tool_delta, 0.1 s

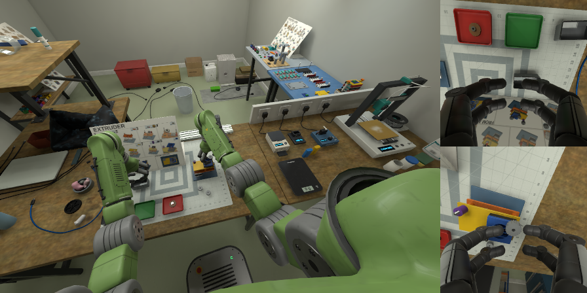R -44 680 462, 8 99 -13, 87 0 50, 28, tips 18 -22 131, 18 22 131, -18 22 131, -18 -22 130. L -387 649 337, 3 100 1, -96 4 -27, 22, tips 18 19 131, 18 -19 131, -18 -19 131, -18 19 131. Base. Camera 789, 0 78 63, 100 0 0

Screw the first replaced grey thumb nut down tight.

R500504500496500476501t500500500i500500500m500500500r500500500 L500500500500500500499i500500500m500500500r500500500 B500500500
